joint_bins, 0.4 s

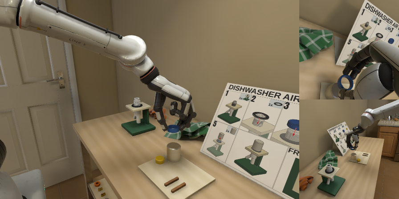R joints 7 -2 113 -32 40 22, 613 -92 140, 0 -2 -100, 90 -43 1, 35, tips 21 38 176, 34 95 178, 9 94 177, -14 60 80, -31 60 72. Torso joints 430. Camera 220 -552 418, 52 81 -29, 84 -55 -2

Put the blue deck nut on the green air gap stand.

102 126 116 160 137 72 39 128 128 128 128 128 128 128 128 128 128 128 128 128 128 128 128
